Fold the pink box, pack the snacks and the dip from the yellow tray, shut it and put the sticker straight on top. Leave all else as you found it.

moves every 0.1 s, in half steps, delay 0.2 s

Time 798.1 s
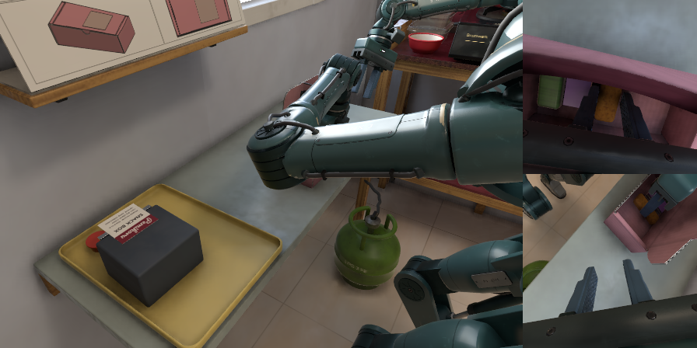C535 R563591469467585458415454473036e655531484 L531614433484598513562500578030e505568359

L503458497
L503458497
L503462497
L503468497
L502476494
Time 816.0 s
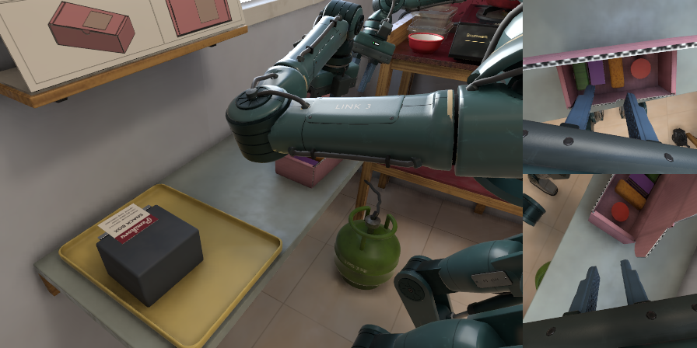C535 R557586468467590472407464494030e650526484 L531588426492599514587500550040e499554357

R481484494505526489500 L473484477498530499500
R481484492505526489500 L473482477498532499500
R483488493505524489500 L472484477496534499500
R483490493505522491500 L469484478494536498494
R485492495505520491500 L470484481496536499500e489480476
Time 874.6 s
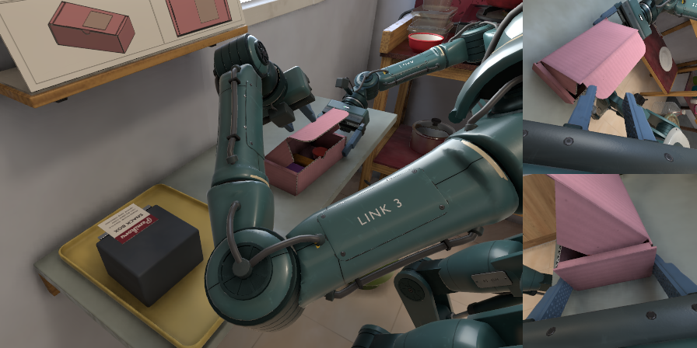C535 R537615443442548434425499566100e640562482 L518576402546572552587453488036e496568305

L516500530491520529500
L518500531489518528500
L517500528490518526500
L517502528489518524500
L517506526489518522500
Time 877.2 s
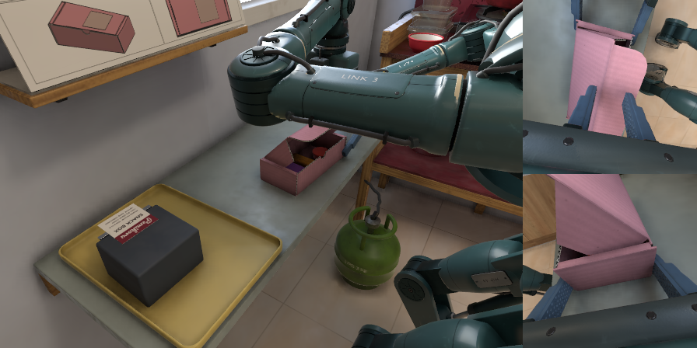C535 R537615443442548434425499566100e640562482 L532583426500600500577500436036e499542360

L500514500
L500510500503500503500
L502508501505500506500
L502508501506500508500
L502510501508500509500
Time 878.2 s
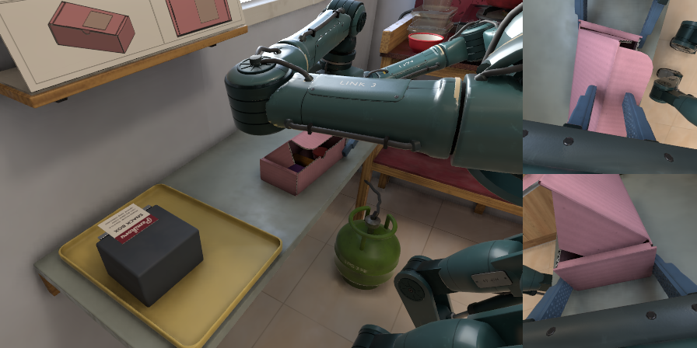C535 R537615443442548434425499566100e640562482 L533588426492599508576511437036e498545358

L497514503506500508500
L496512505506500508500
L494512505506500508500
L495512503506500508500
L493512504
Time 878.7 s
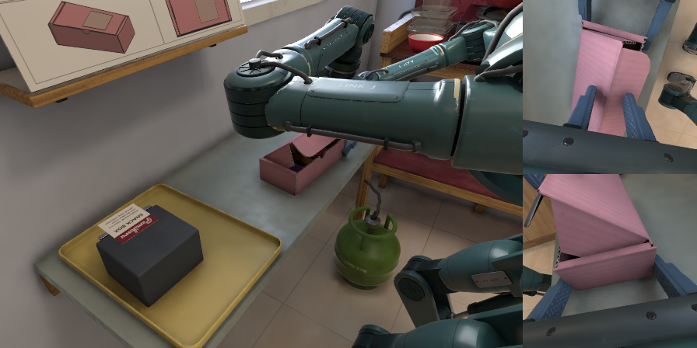C535 R537615443441548434425499566100e640562482 L532591426484598514575521437037e498546358

L493512504505498506500
L492510506505498506500e500496500
L493510504505500506500
L492508506
L492510506503498503500
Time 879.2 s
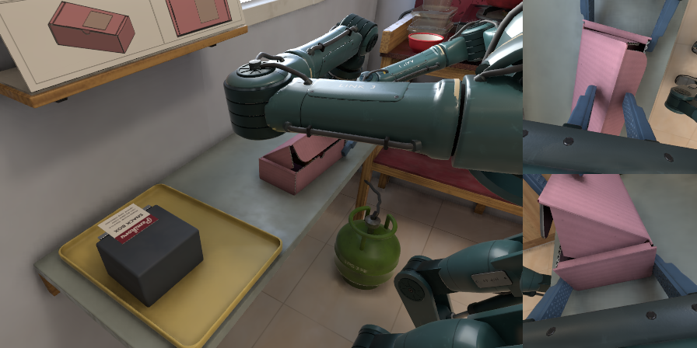C535 R537615444441548435425499567100e640562482 L532594427480596517574526438037e498546357

L493508504503498503500
L495506503
hold
hold
hold
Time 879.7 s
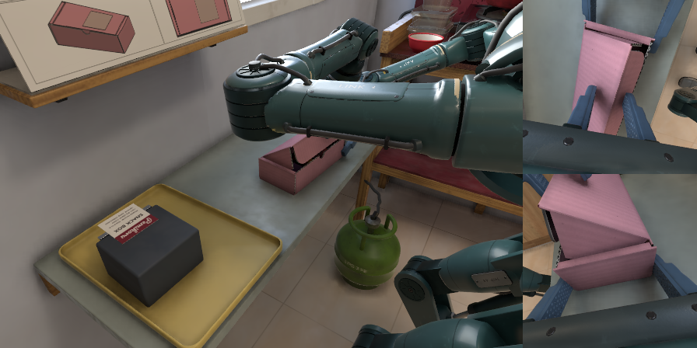C535 R537615444441548435425499567100e640561482 L531595427479596519574528439037e498546357

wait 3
L493504502501500502492
hold
L493504504
hold
L495504503
L495504503
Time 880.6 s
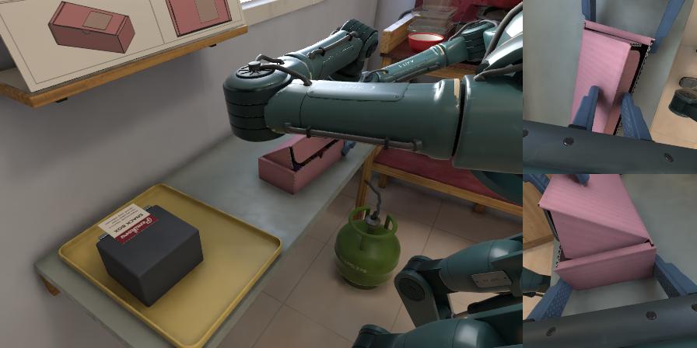C535 R537615444441548435426499567100e640561482 L531595427478596519573529439030e498546357

hold
hold
hold
hold
L496504501501500504500
L498506501505500506500
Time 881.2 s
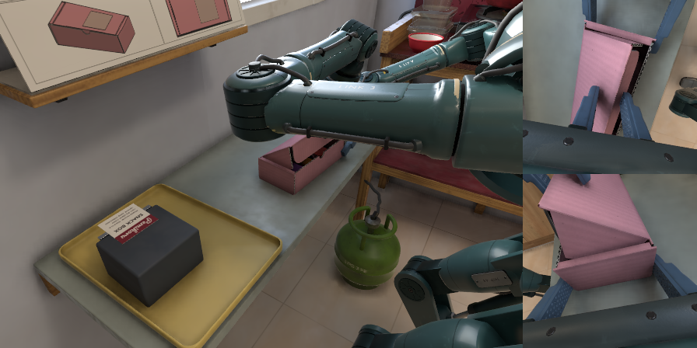C535 R537615444441548435426499567100e640561482 L531596427478596519573529439029e498546357

L498508501506502508500
L500510500506504508500
L501510498506502508500
L499512498506502506500
L499512498
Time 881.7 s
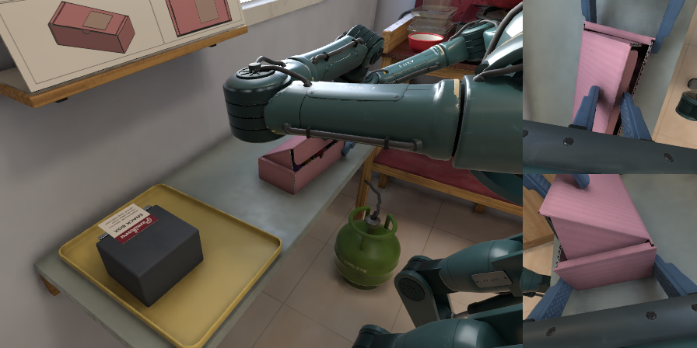C535 R537615444441548435426499567100e640561482 L531597427474594523570535438030e498547357

L501512498
L501512498
L499510498
L499510498
hold
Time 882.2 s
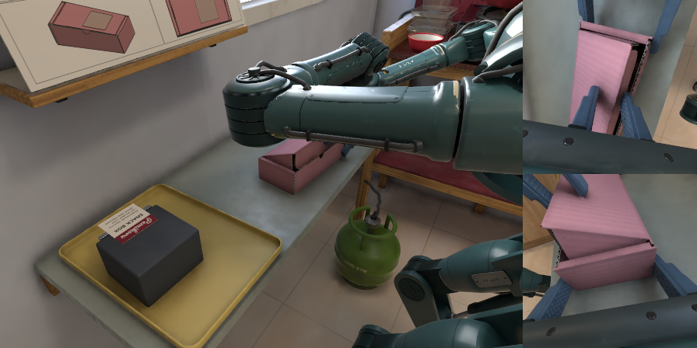C535 R537615444441548435426499567100e640561482 L532599426472592526569538439030e497548356

hold
L498506499
hold
hold
hold
L499504498495500496500
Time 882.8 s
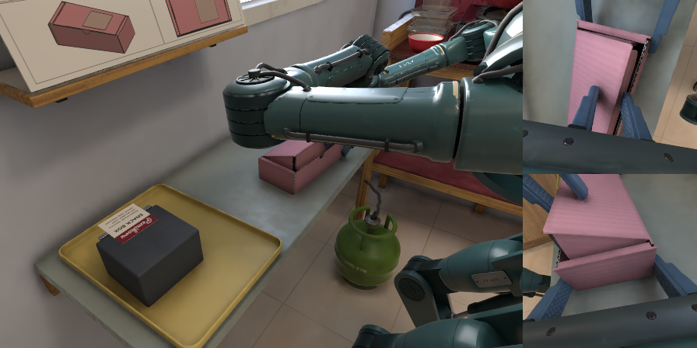C535 R537615444441548435426499567100e640561482 L532600426472592526569538439030e497549356

L501504496490500491508
L504504495486500485500
L506504494482500482500
L506502495482500482500
L506504495482500482500
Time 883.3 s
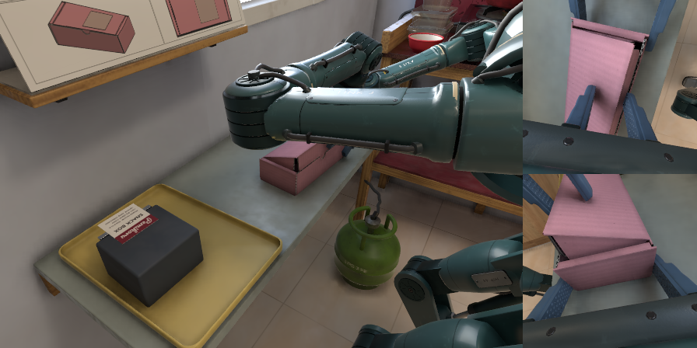C535 R537615443442548434425499566100e640561482 L533600425479596519572528436038e497549356

L506504495484500483500
L506506495484500483500
L506506495484500483500
L506506495486500483500
L506508495488500486500
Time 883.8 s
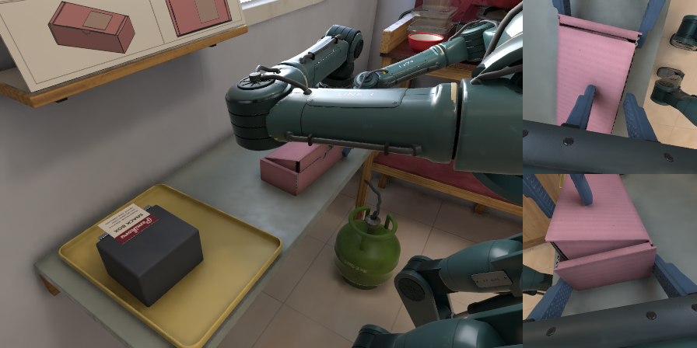C535 R537615443442548434424499566100e640561482 L533600424493600507575510434039e498550357

L503508497489500488500
L503512497489500488500
L503514497491500489500
L503516497492500491500
L503514497494500494500
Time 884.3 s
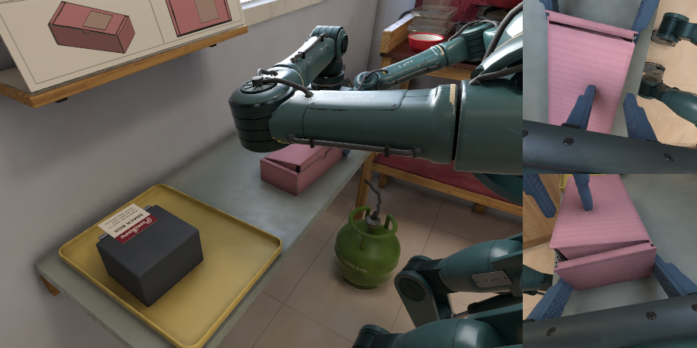C535 R537615443442548434424499565100e639562482 L534601424506600496575493434039e499551358

hold
hold
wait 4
L503512497
L503514497
L503518497
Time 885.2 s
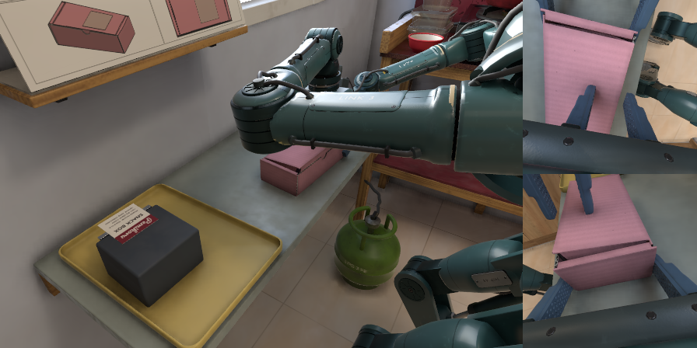C535 R537615443442548434424499565100e639562482 L534602424508599494575489434039e500552359

L503518497
L502518499
L503518497
L503518497
R500500500500500500500 L502498501498500499500
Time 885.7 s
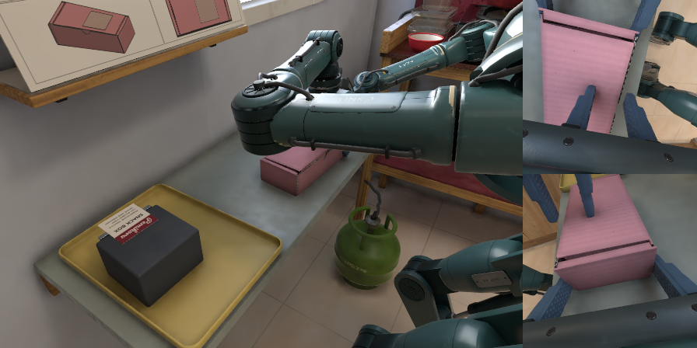C535 R537615443442548434424499565100e639562482 L534603424508599494575490434038e500553359

hold
hold
hold
hold
hold
R500500500500500500507 L501496498499500498500
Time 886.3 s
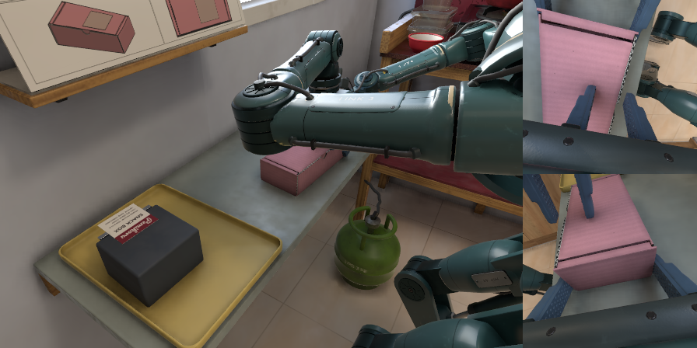C535 R537615443442548434424499565100e639561482 L534603424508599493575489434038e500553359

R500500500500500500514 L501490496
L501484498500500500500
L500478500
R500502500 L499476502
L499478502
R503496503 L498484499498502501500
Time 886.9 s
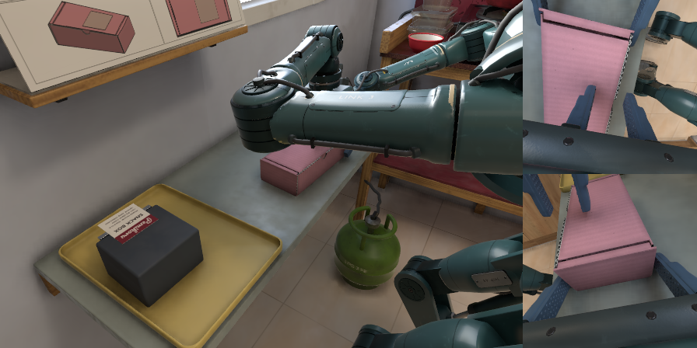C535 R537615443442548434424499565110e639561482 L534600424509599492575488434038e500552359

R508492507 L493488496498504501500
R510486514502500499500 L486490492494510505500
R512484516 L477490487492514506494
R515482519502500499500 L468492480487520509500e496470499
R517482520503500497500 L459492475484526510488e494454498
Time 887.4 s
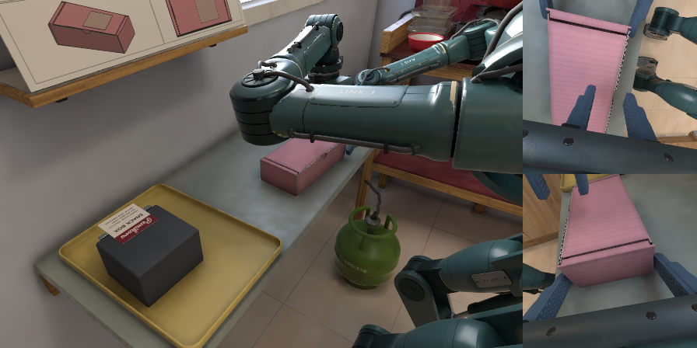C535 R538613445442548434424499565110e641560482 L533595423507599490572488432038e500549360

R516480517 L454490473483528514500e496442501
R513480512503500497500e510492503 L450492470481530513500e498442499
R506480508503500497500e507482504 L449492470480530511500e500446500
R503480505505500497494 L448494472481528509500e502454501
R501480502506500495500 L450498472479524508500e504462501
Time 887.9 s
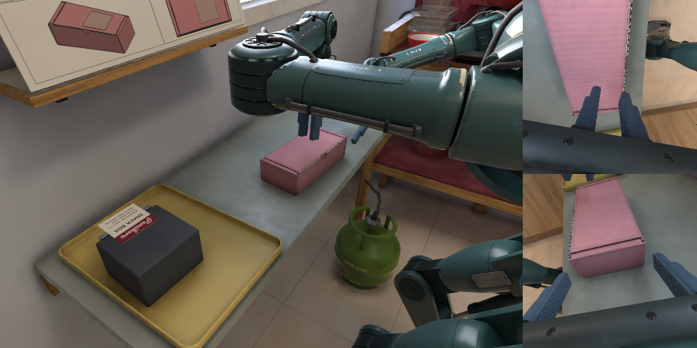C535 R542608449443551435424499565110e645556483 L522593416493597476556484419026e499537360

R502478501506500494491 L450498472479524506500e504466499
R500476500509500492500 L448498472479524506500e503472497
R500474500509498490491 L442498470479522506500e504470499
R499476502511498491500 L438500469478524504500
R502480501511500491490 L438502469476524503500
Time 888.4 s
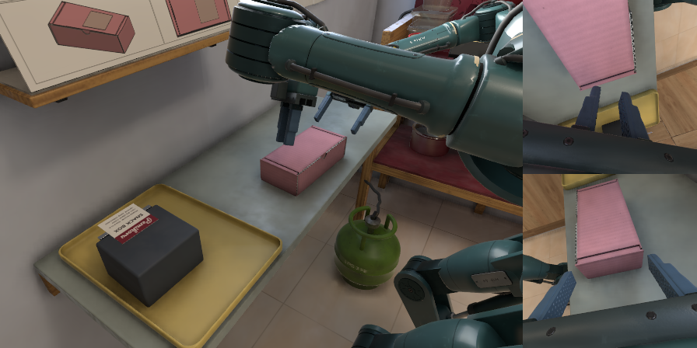C535 R543603450446557439424499565097e645550484 L508592409480590461537471412026e499527360

R500478500511500491500 L436502470475524505500e499496496
R501480502509500490491 L434500469475524505500
R499486502509498492500 L434500469475522505500
R499490502508500494492 L435502468475522505500
R498494499508500494500 L437502468476522503500
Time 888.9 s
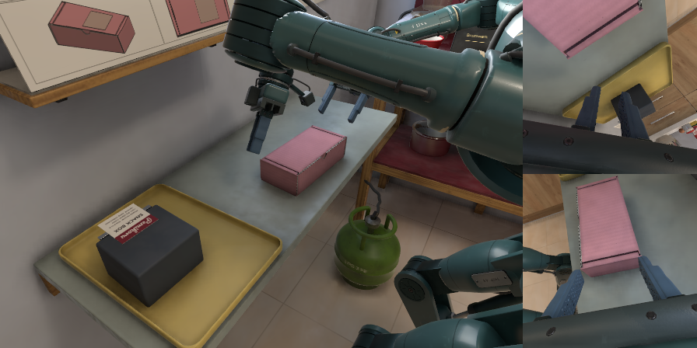C535 R543597450452568444424499565070e643542485 L491592400467579449519453414026e499525359

R499496498506500494490 L441500467474520503500
R495498494506500494500 L442502470472520502500e501502502
R494498492506500495489 L442504472472520502500
R492498491506498495500 L444504472470518501500
R493496489506498495489 L444506470469516499500
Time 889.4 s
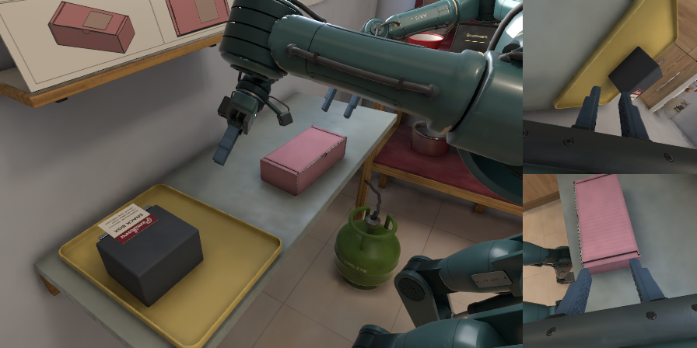C535 R542595450456574449424499565052e640538485 L475593392454565439505433425026e499526358

R491498489506500494500 L446506471471516500500
R490498486506500495488 L450506472471516500500
R488498486506500495500 L454508471473514500500
R488500484506500495490 L460508473473512498500
R488498486506500495500 L464506472475510499500e503508505
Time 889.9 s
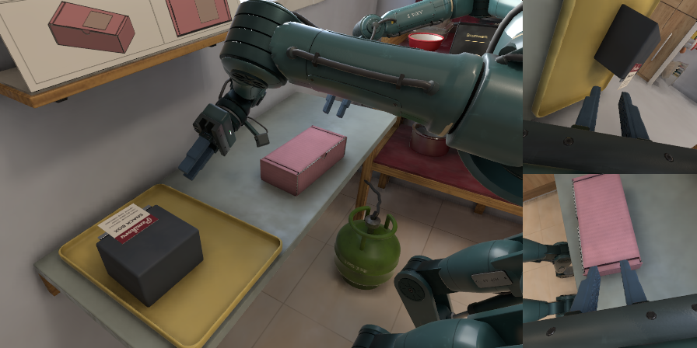C535 R540594447460578453423499564023e635536485 L460594384445547431495416446026e499529359

R488498486505500497495e478482496 L468508474475510499500
R490500486503500497500 L470506474475510499500e497518497
R491498487503500497494 L473506473475508499500e491526487
R492498491503500497500e486496498 L475506473477506499500
R494500494502500499500 L477508478480506498500
